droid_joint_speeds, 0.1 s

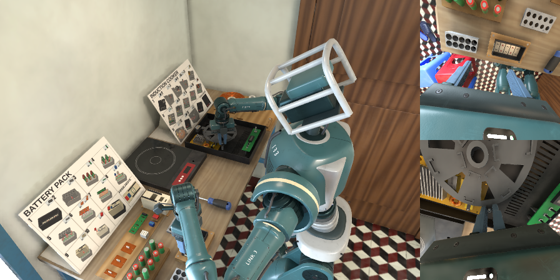R joints 49 53 -51 102 -112 99 96, 450 -291 859, 0 0 -100, -84 -54 0, 13. L joints 63 81 -54 134 -87 99 52, 312 312 970, 0 -1 -100, 1 -100 1, 80. Torso joints 374. Base. Camera -23 805 1856, 34 -69 -64, -91 -41 -4

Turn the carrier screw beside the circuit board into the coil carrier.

[0.14, 0.07, -0.18, -0.03, 0.11, -0.11, -2.09, 0.88, 0.00, 0.00, 0.00, 0.00, 0.00, 0.00, 0.01, 0.27, 0.000, 0.000, 0.000, 0.00]
